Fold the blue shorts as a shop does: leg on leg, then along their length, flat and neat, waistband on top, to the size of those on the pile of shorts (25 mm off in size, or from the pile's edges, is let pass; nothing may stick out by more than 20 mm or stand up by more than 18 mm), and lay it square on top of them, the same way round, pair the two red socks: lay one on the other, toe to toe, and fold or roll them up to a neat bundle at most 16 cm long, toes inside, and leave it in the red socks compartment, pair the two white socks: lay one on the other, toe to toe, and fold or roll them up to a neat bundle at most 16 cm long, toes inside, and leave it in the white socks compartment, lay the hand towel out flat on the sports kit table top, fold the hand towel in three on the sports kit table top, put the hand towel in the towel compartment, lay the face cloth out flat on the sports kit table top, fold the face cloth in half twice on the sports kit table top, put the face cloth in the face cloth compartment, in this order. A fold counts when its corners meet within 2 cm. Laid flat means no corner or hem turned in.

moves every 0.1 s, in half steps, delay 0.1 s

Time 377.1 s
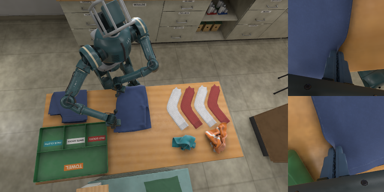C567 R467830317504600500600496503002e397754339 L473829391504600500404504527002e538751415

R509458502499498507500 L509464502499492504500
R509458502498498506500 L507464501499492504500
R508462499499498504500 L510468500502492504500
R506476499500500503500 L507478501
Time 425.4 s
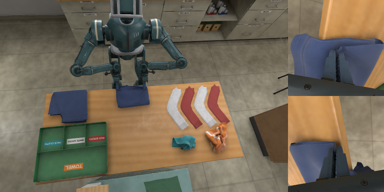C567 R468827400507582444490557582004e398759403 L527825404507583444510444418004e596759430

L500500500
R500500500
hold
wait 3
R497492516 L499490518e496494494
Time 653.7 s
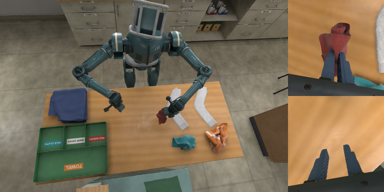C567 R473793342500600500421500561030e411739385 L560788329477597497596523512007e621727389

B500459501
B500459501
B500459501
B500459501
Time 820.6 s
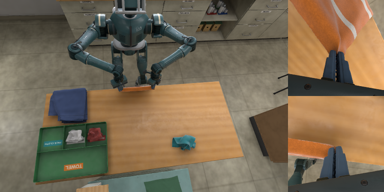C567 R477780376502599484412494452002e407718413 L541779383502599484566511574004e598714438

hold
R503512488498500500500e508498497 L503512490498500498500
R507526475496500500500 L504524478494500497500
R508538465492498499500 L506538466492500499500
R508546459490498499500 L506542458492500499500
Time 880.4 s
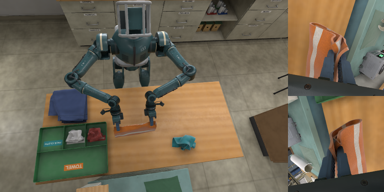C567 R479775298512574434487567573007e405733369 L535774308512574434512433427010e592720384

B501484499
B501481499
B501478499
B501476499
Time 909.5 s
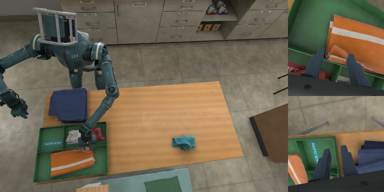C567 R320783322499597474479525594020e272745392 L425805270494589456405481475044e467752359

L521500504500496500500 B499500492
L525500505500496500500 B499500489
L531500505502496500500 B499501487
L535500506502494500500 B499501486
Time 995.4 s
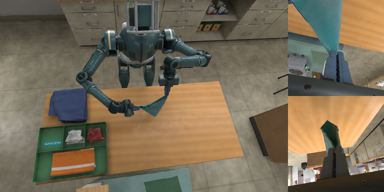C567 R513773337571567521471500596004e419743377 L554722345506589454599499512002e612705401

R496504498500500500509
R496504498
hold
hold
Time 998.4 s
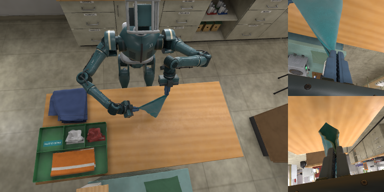C567 R513776337573564523470500595005e420746377 L554723345506589454599500512002e612705401

R542516503504492486500
R540514503506492485500
R540514503506492485500
R540518503506490485500
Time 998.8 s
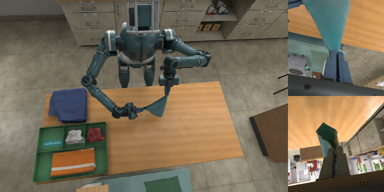C567 R520779337576558529465501594005e426751375 L554722345506589454599499512002e612705401

R540520503506490487500
R538520505506492487500
R538516505506492485500
R536516504508492487500
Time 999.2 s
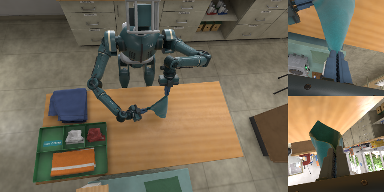C567 R530783338580546537458500591005e435757374 L554722345506589454599499512002e612705401

R532512506505492489500
R522510505503494492500
R510504503
hold
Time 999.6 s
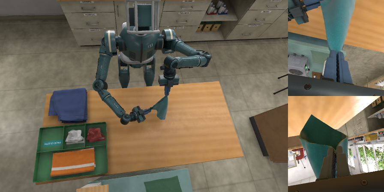C567 R536786339582538544453501588005e444761374 L554722345506589454599499512002e612705401

R500500500
hold
hold
hold
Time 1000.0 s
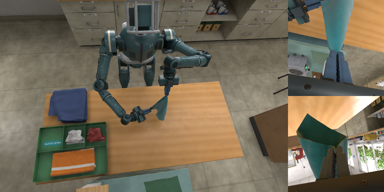C567 R536786339582538544452501588005e444761374 L554722345506589454599499512002e612705401

hold
hold
hold
hold
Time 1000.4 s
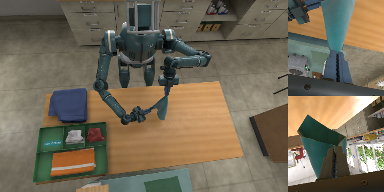C567 R536786339582538544452501588005e444761374 L554722345506589454599499512002e612705401

hold
hold
hold
R500500500500500500514
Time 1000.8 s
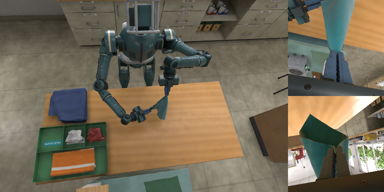C567 R536786339582538544452501588005e444761373 L554722345506589454599499512002e612705401

hold
hold
hold
hold
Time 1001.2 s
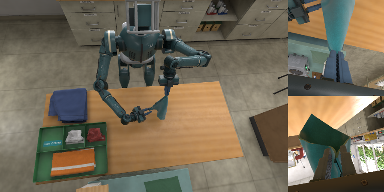C567 R536786339582538544452501588018e444761373 L554722345506589454599499512002e612705401

R500502500
hold
R498504500
R498504500
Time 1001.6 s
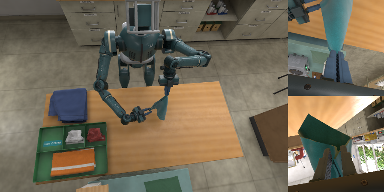C567 R536786339582538544452501588019e444761374 L554722345506589454599499512002e612705401

R498504500
hold
hold
hold
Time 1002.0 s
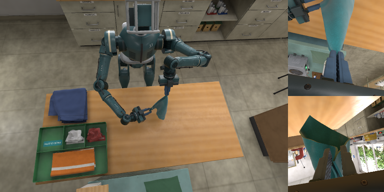C567 R536787339582538544452501588019e444761374 L554722345506589454599499512002e612705401

hold
hold
hold
hold
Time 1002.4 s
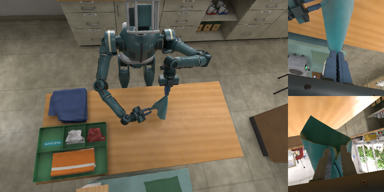C567 R536787339582538544452501588019e444761374 L554722345506589454599499512002e612705401

hold
hold
hold
hold
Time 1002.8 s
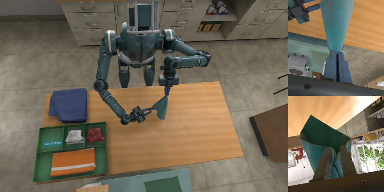C567 R536787339582538544452501588019e444761374 L554722345506589454599499512002e612705401

hold
hold
hold
hold
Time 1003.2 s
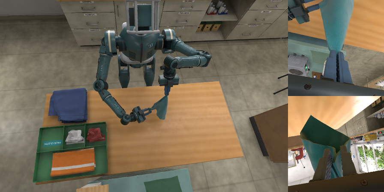C567 R536787339582538544452501588019e444761374 L554722345506589454599499512002e612705401

hold
hold
hold
hold
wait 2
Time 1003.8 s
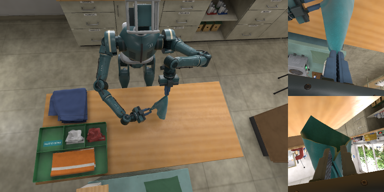C567 R536787339582538544452501588019e444761374 L554722345506589454599499512002e612705401

hold
hold
hold
hold
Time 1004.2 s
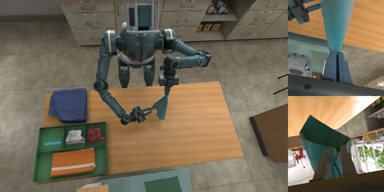C567 R536787339582538544452501588019e444761374 L554722345506589454599499512002e612705401

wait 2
R498500498
R496500498
R496498498
hold
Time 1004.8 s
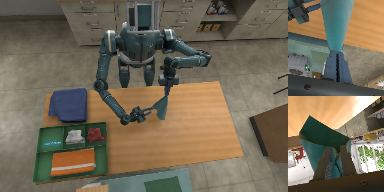C567 R536787339582538544452501588019e444761374 L554722345506589454599499512002e612705401

hold
hold
hold
R500500500500500500481
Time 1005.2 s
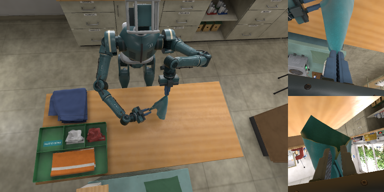C567 R535787338582538544452501588019e444761374 L554722345506589454599499512002e612705401

hold
hold
hold
hold
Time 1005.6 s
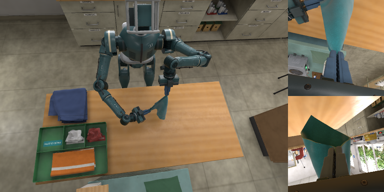C567 R535787338582538544452501588002e444761374 L554722345506589454599499512002e612705401

hold
hold
hold
hold
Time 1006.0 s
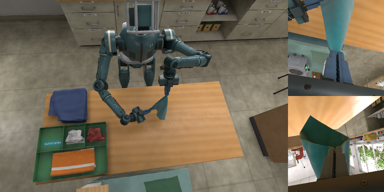C567 R535787338582538544453501588002e444761374 L554722345506589454599499512002e612705401

hold
hold
hold
hold
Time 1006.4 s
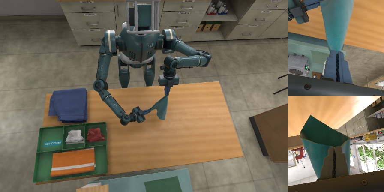C567 R535787338582538544453501588002e444761374 L554722345506589454599499512002e612705401

hold
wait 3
R488496499498502504500 L500500500500496502500
R474490499497504510500e464478500 L500500500500492504500
R458482497494508515500e448468500 L500500500499490506500
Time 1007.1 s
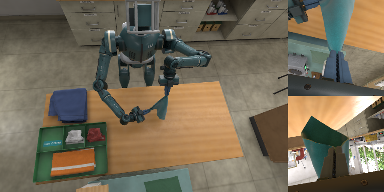C567 R534786338581540543453501588002e443761374 L554723345506589454599500514002e612705401

R450478496492508519500 L500500500499490506500
R448476494492508519500 L500502500497488506500
R450476496492510519500 L500502498497488506500
R452474496491510521500 L500500498499488506500
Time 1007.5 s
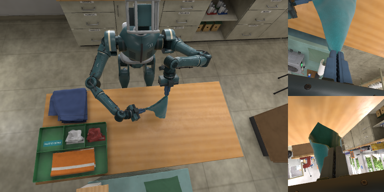C567 R524782337578552535459500591002e432754374 L554723345506588454598505521002e612705401

R454472498491510521500 L500500500499488506500
R456472497489510521500 L500500502499488506500
R458472495487510521500 L502500500499486506500
R456468495485510520500 L502502498501486508500
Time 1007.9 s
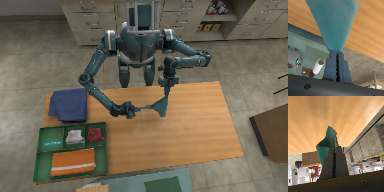C567 R514776337571566525466501594002e422746376 L554723345506588454595509530002e612705401

R456466497485510522500 L502506498501486508500
R456464495483512522500 L502508498501484508500e502498502
R459462493481512522500 L502510498501484508500
R461460491481512522500 L502510498501484508500
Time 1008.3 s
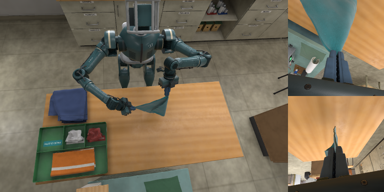C567 R505769336561579511473508596002e416737379 L555724345506589455590514540002e612705401

R465458494483512522500 L502512498501486508500
R470460494483512524500 L502514496501486508500
R474460497481512524500 L503514494501484508500
R478460497481512524500 L502516496501482508500
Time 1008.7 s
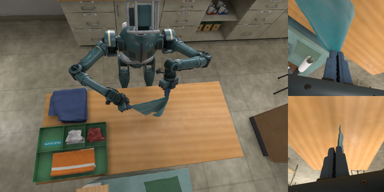C567 R498760334547588495480516597002e412728381 L555727344505590457585519550002e613706401

R480460498483512522500 L502518498503482508500
R482460498483512522500 L502524498503482508500
R484462496483512524500e512454503 L502530496503482508500
R486464496483512524500 L502532496503482508500
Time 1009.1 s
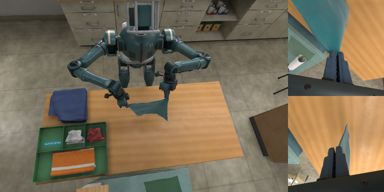C567 R494752334530593480485526595002e413720382 L555732344505591459576523561002e613708400

R486464496483512524500 L503534494505482509500
R490470499485512520500 L503534494503484508500
R494474499488510519500 L503532494503486506500
R496480500490508515500 L502526496503490504500
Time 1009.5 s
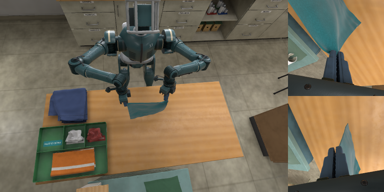C567 R491745333513594468488534593002e416711382 L556739342505592462566526570002e614712399

R498486500493506511500 L502520498502492504500
R498492500495504505500 L502512500
L502504500
L500500500500498500500
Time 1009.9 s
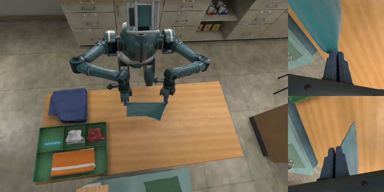C567 R491743333505593463489537592002e419707382 L556742342504593463563526573002e615715399

hold
hold
hold
hold
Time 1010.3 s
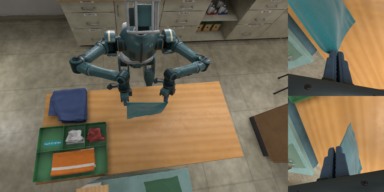C567 R491743333505593463489537592002e419707382 L556743342504593463562526574002e615715399

hold
hold
hold
hold
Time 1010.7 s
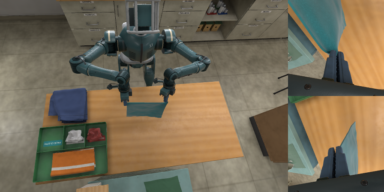C567 R491743333505593463489537592002e419708382 L556742342504593463562526574002e615715399

hold
hold
hold
hold
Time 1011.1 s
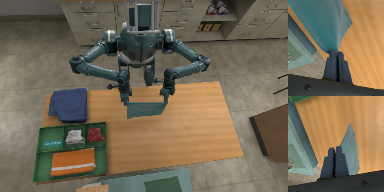C567 R491743333505593463489537592002e419708382 L556742342504593463562526574002e615715399

hold
hold
hold
hold
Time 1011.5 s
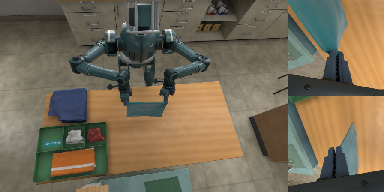C567 R491743333505593463489537592002e419708382 L556742342504593463562526574002e615715399

hold
hold
hold
hold
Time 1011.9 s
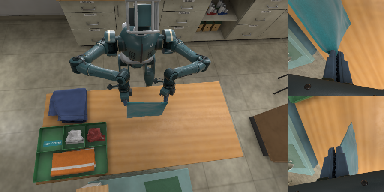C567 R491743333505593463489537592002e419708382 L556742342504593463562526574002e615715399

hold
hold
hold
hold
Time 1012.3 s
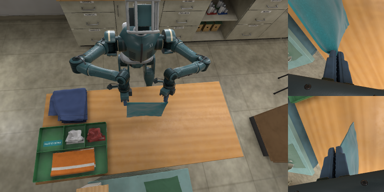C567 R491743333505593463489537592002e419708382 L556742342504593463562526574002e615715399

hold
hold
R502500486498500500500 L502502486
R506500468496500500500 L504504470498500500500
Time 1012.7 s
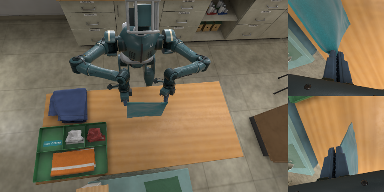C567 R491743333505593463489538592002e419708382 L556742342504593463562526574002e615715399

R508506455494500501500 L508508455496500500500
R506512448492500501500 L510510449496500500500
R504514448492500499500 L509516447496500500500
R504516448492500499500 L508520451494500497500
